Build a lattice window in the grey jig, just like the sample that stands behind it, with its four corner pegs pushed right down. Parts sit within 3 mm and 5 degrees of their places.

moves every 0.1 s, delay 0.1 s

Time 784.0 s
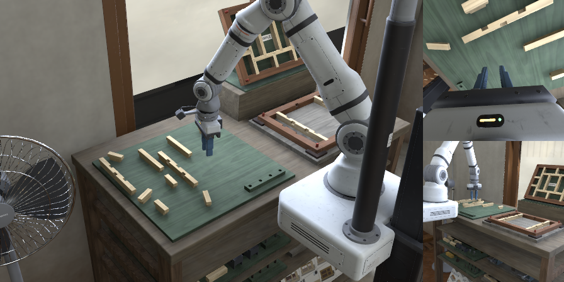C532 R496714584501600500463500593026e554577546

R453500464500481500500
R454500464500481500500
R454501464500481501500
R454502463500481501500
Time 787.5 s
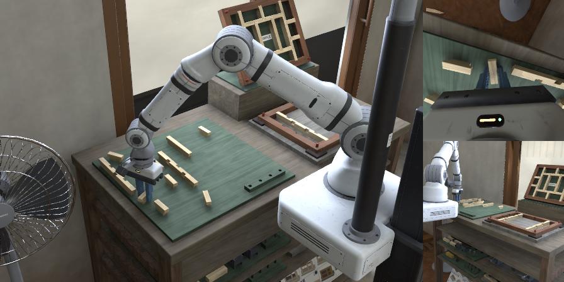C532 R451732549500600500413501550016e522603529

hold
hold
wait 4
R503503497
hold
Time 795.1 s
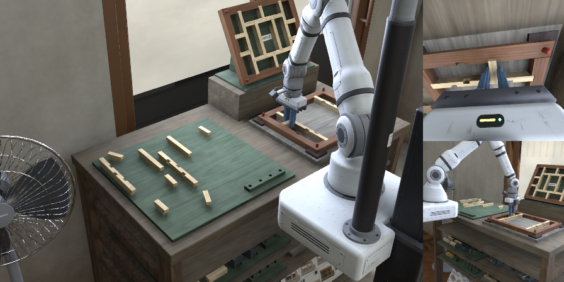C532 R576727650502600501440500580015e592589587

R502499499
R502502498501500499500
R501503498
R500502497499500501500
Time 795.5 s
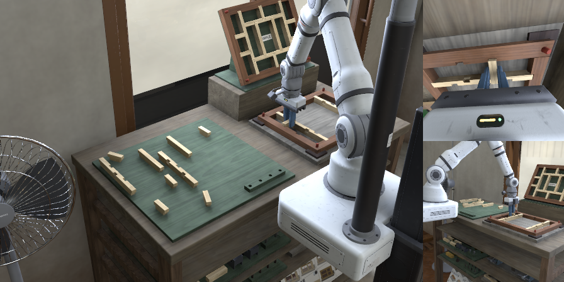C532 R576727651506600504440500580015e591588586

R500502497497500504500
R500503497496500505500
R500503497497500504500
hold
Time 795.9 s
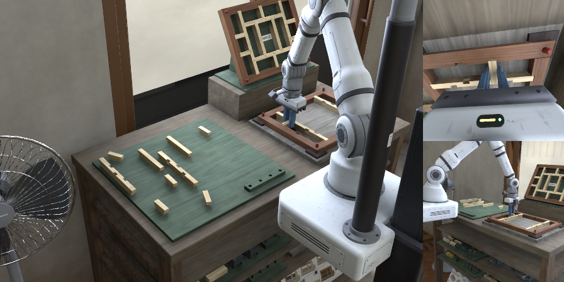C532 R576727650502600501440500580015e592589587

hold
hold
R500503498
R501506498
R501507498
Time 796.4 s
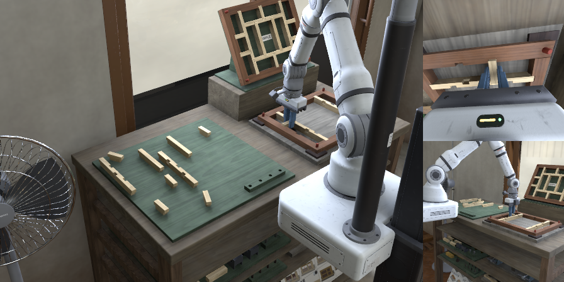C532 R576728651501600500440500580015e592589587

R501507498500500501500
hold
hold
R501501498499499501514
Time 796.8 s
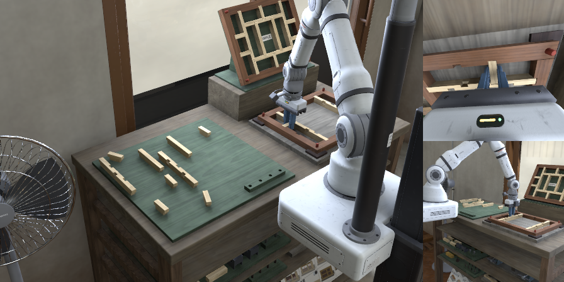C532 R576730651500600500440500580015e592591589

R501501498499499501508
R501501498500500500500
hold
hold
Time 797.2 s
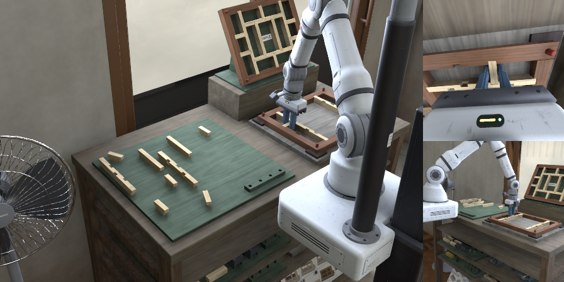C532 R576730650500600500440500580024e592591589

hold
R501493498
R500484497
R497475494500498501500
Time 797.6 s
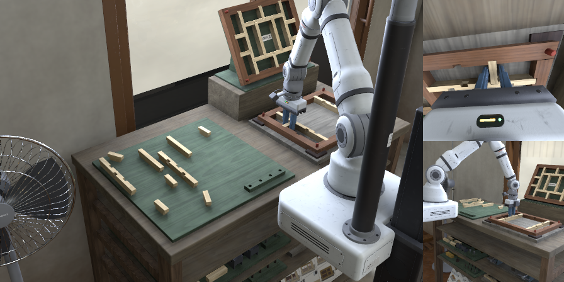C532 R576729651500600500440500580023e592590588

R491471489499495501503
R479473480499491500500
R468480471499486500500
R461488465499483500500
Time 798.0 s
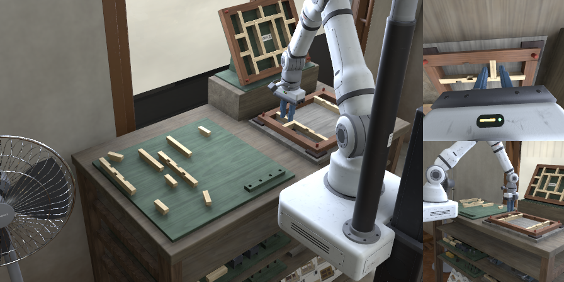C532 R571718647500600500434500576026e591582580

R459494464499482500500
R459499464499482500500
R459501463499483500500
R459501463499483500500
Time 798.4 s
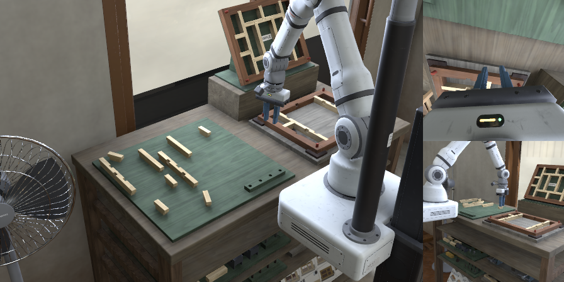C532 R554714634500600500418500557026e582577571

R460501463499482500500
R460501463499482500500
R459501464499482501500
R459501463499482500500
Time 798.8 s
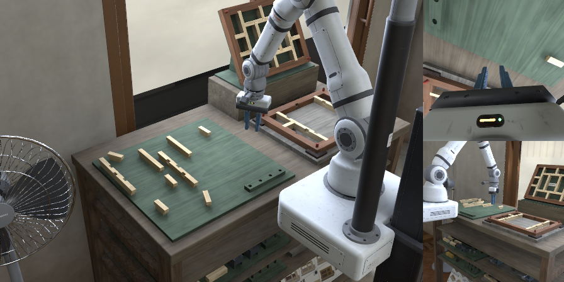C532 R536714620501600500406501534026e573576564

R460501463499483500500
R459501464500483500500
R459502464500482500500
R459501464499482500500
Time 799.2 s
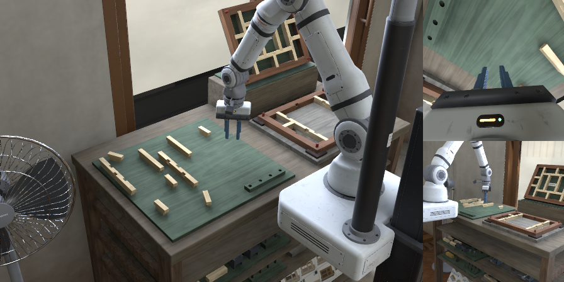C532 R518714606500600500400500509026e564576556

R459501464499483500500
R459501465500483500500
R458501465500482500500
R458501465500482500500
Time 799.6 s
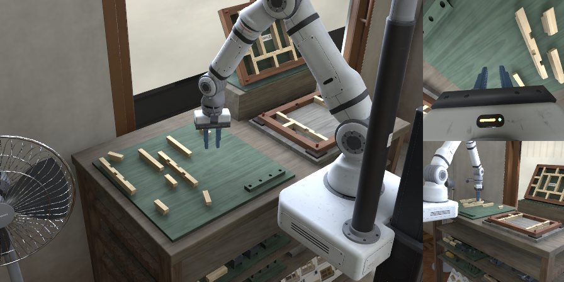C532 R500714592500600500401500483026e555578549

R458502465500483500500
R458503465500483500500
R458505465500483500500
R463509469500485500500
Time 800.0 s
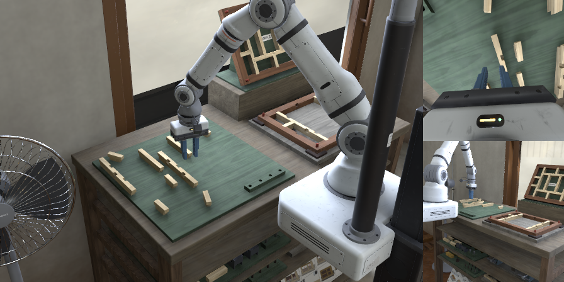C532 R482714578500600500409500458026e546582542

R470513474500487500500
R482517484500492500500
R492520492
R499518497
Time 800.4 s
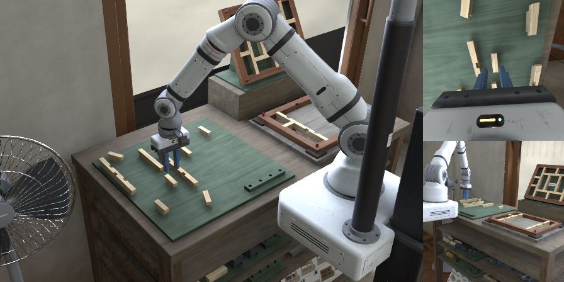C532 R470719568501600500419501442026e537588538

R501512498
R501506497
hold
hold
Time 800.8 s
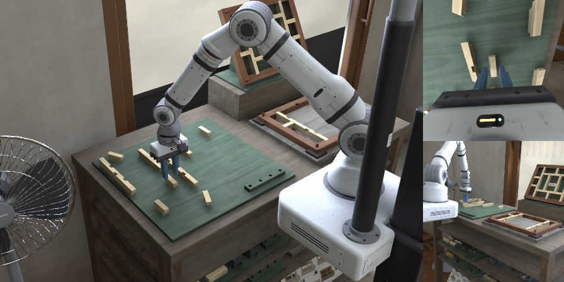C532 R469724567500600500419500442026e534591538

R502501498
hold
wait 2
R502502498
hold
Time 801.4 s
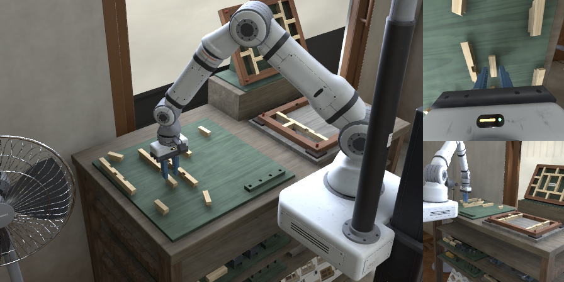C532 R469724567500600500419500442026e534591538

hold
R502501497
hold
R502503497
R502507497
R502511497
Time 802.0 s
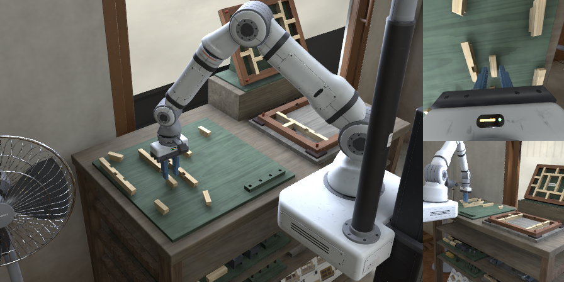C532 R469725568500600500419500442026e534591538

R501515498501500500500
R501516498
R501514498
R501510497
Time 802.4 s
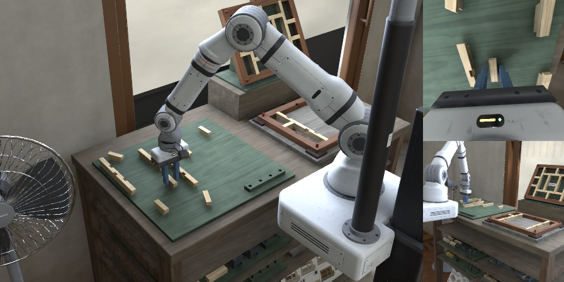C532 R469730568500600500419500442026e532594539

hold
hold
hold
hold
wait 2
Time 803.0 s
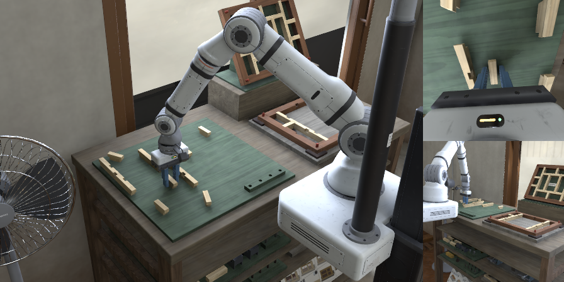C532 R469732567499600500419500442026e531596540

R501501498
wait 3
R502501497501500499474
hold
R501502497
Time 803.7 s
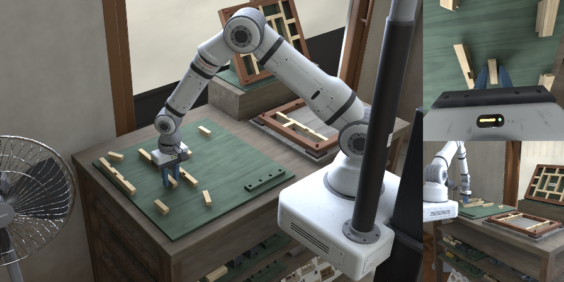C532 R469732568500600501419500442026e531596540

hold
hold
hold
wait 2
R501494497
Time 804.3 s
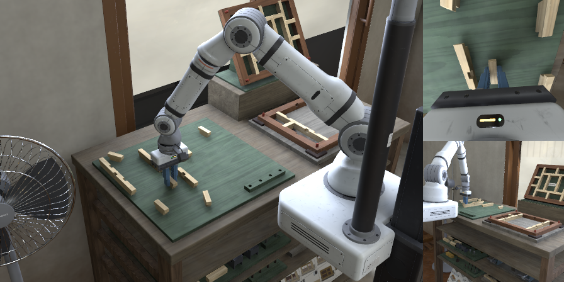C532 R469732568500600501419500442015e531596539

R502485497
R504474498500499499500
R509469501500497499500
R522470509500492499500
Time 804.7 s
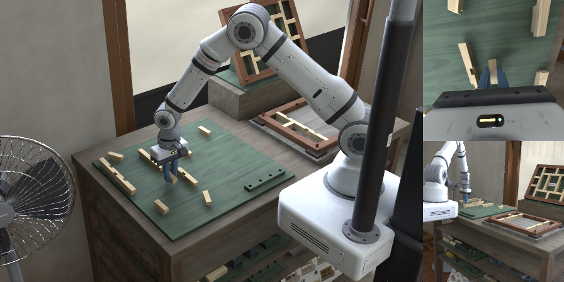C532 R469726568500600501419500441015e534592538

R535476517500487499500
R544485523500483500500
R547493524500482499500
R548498524500482499500
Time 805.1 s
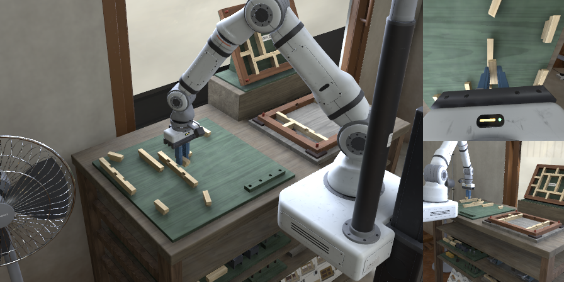C532 R481715575499600500430499428015e545582541

R548500525501482499500
R548500525501482499500
R547500524501482499500
R547501524500482499500
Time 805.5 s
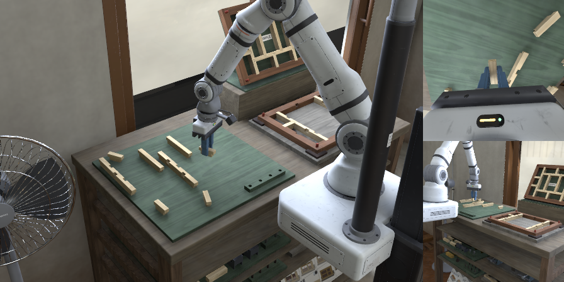C532 R501714587499600500451500413015e555577547

R547501525500481499500
R548500525500481499500
R548500525501482500500
R547500525501482500500
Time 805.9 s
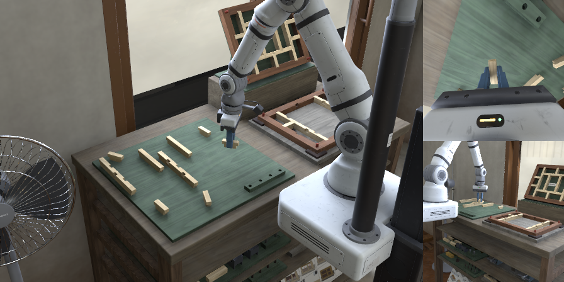C532 R523714599499600500480500402015e568573555

R547500525501481500500
R547500526500481499500
R548500526500481499500
R548500527500482500500
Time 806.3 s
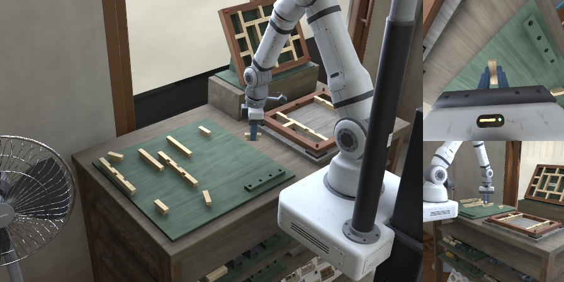C532 R540714609499600500503500400015e575573559

R548500527501482500500
R548500527501481500500
R548501527500481500500
R549502527500481500500
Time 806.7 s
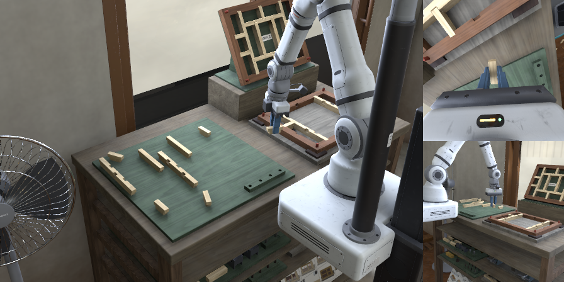C532 R560714621499600500529500404015e586573565

R548503527500482500500
R543505524501483500500
R537508520501486500500
R526513513500490500500
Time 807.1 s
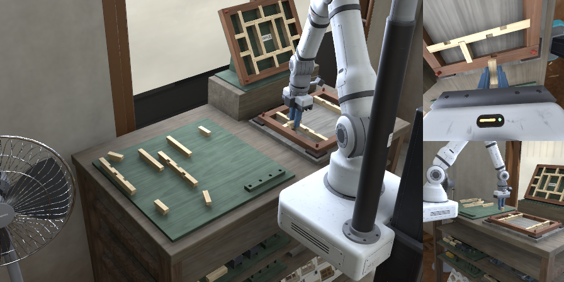C532 R579715632499600500552500415015e595575572

R515516508500494500500
R507515502
R503510500
R502505499
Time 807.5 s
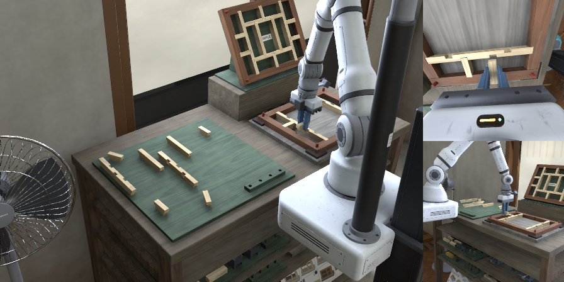C532 R586721636500600500561500420015e599580578

hold
hold
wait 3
R502500499
hold
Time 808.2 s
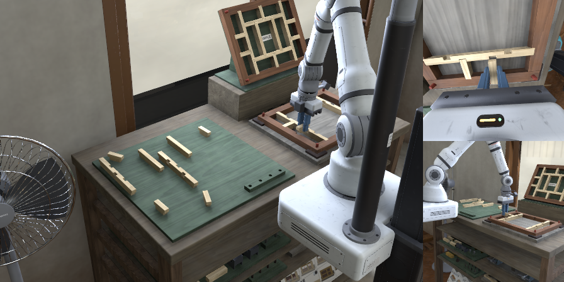C532 R586722636500600500561500420015e599581579

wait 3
R502501499
R502502499
R502505499501499500500
R502506499502499499500
R501506499502500498500
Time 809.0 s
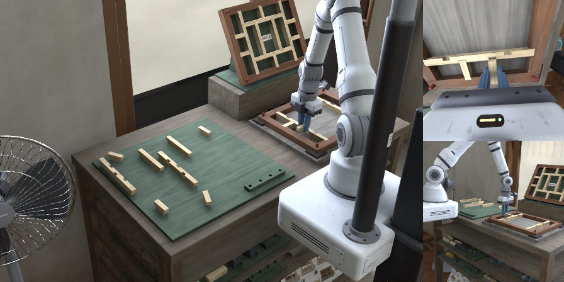C532 R587723637500600501561500421015e599581580

R501505500502500497500
R502505500502500497500
R502505499502500498500
R502504499
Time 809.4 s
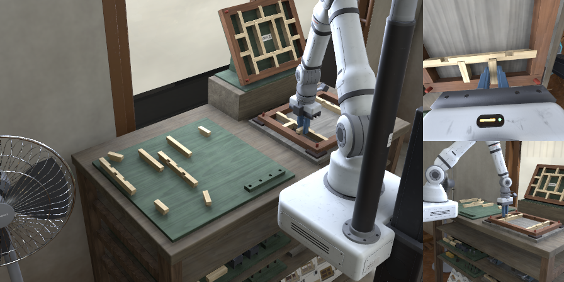C532 R587726637504600504561500421015e597582581

R502503499
R501502498
R501502497499500502500
R501502498497500504500
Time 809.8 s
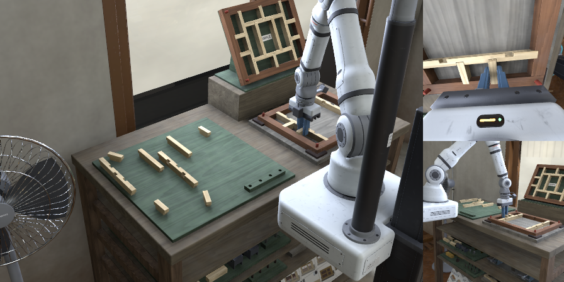C532 R587727637505600505561500421015e596583581

R501503499496500505500
hold
hold
hold
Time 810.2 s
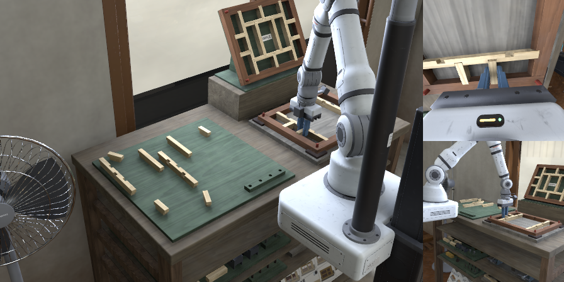C532 R586728636501600501561500421015e598584583

R501500499
R501502499500500501500
R501504499500500502500
R502506499
